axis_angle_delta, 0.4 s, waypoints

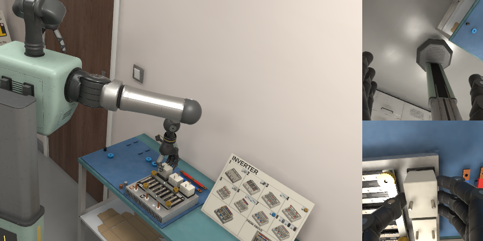R 409 -445 108, -1 -1 -100, 90 -44 0, 37, tips 0 -29 145, 23 26 146, 0 26 146, -23 26 146. L 438 209 547, 0 0 -100, 0 -100 0, 126, tips 0 76 145, 23 -74 147, 0 -74 147, -23 -74 147. Base. Camera -1084 -878 1239, 84 22 -49, 33 -93 14

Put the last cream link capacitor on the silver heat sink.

right position: -0.1 0.1 -1.0; gripper: 2.3; thumb: 0.0 1.9 -0.6; index: 0.0 -1.0 -0.3; middle: 0.0 -1.0 -0.3; ring: 0.0 -1.0 -0.3
left position: 0.0 0.0 0.0; rotation: -0.69 -0.72 0.04 0.1
base: 0.0 0.0 0.0
